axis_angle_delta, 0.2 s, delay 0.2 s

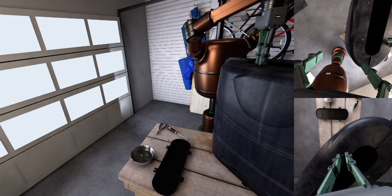R 633 -268 1534, -1 1 -100, -92 38 1, 19. L 510 -15 1671, 0 0 -100, 0 -100 0, 138. Camera 1146 -848 1656, -91 14 -38, 19 98 -10

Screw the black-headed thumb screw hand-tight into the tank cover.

right position: 0.0 -0.1 -0.1; rotation: -0.01 0.00 1.00 56.5
left position: 0.0 0.0 0.0
